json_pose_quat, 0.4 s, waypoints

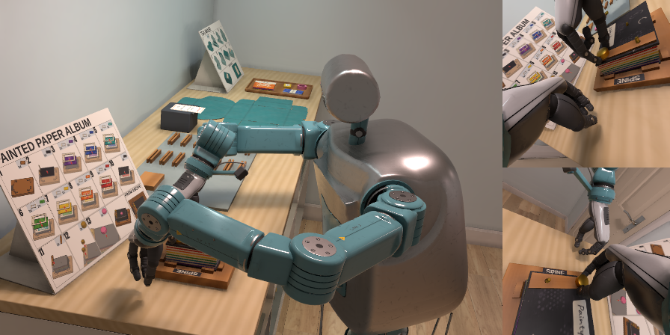R 544 96 86, 0 0 -100, 80 59 0, 9, tips 10 30 125, 16 63 125, 7 45 69. L 614 197 48, 0 0 -100, -36 93 -1, 10, tips 15 -34 125, 21 -59 125, 4 -59 125. Base. Camera 641 1315 717, -18 -92 -35, -98 16 9
{"right": {"position": [0.544, 0.096, 0.086], "rotation": [0.002, 0.450, 0.893, 0.000], "gripper": 0.009, "thumb": [0.010, 0.030, 0.125], "index": [0.016, 0.063, 0.125], "middle": [0.007, 0.045, 0.069]}, "left": {"position": [0.614, 0.197, 0.048], "rotation": [0.001, -0.183, 0.983, -0.002], "gripper": 0.010, "thumb": [0.015, -0.034, 0.125], "index": [0.021, -0.059, 0.125], "middle": [0.004, -0.059, 0.125]}, "base": [0.000, 0.000, 0.000]}

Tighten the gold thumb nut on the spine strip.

{"right": {"position": [0.544, 0.096, 0.085], "rotation": [0.002, 0.451, 0.893, 0.001], "gripper": 0.016, "thumb": [0.012, 0.026, 0.125], "index": [0.017, 0.069, 0.126], "middle": [0.007, 0.045, 0.068]}, "left": {"thumb": [0.015, -0.034, 0.124], "middle": [0.005, -0.059, 0.125]}, "base": [0.000, -0.001, 0.000]}
